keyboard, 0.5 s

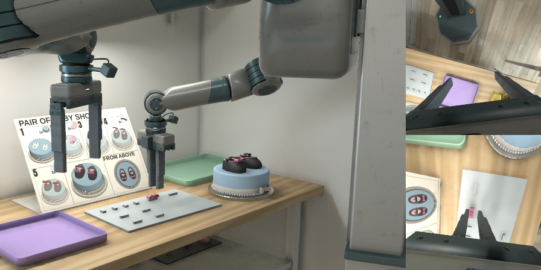R -138 487 1719, 1 100 2, 70 1 -72, 25. L -260 284 1181, 0 100 0, -33 0 -94, 128. Base. Camera 549, 0 19 98, 100 -2 0

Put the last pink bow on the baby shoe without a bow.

R> a4 f5 s2
